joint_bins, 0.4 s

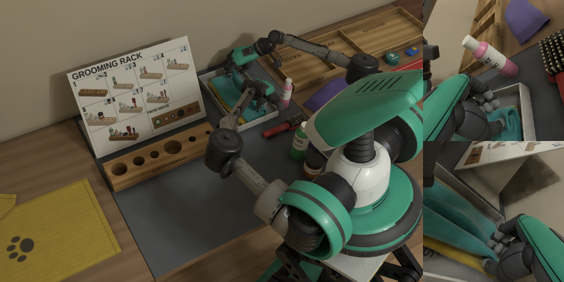R joints 85 49 -75 60 116 -49 -67, 702 -285 37, 28 7 -96, 51 83 21, 18, tips 15 31 124, 21 64 125, 4 63 125, -13 63 122, -27 65 109. L joints 104 -1 -103 71 96 -35 -15, 525 -228 40, 19 -6 -98, -10 99 -8, 18, tips 15 -30 124, 21 -63 125, 4 -63 125, -13 -63 122, -28 -65 110. Torso joints 175. Base. Camera -116 798 1272, 41 -48 -77, -74 -67 3

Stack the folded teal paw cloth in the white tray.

130 129 128 130 127 126 131 70 128 125 128 128 130 128 128 131 128 128 131 128 128 131 128 130 128 130 128 129 125 128 83 128 132 128 128 125 128 128 125 128 128 125 128 128 125 128 128 128 128 128
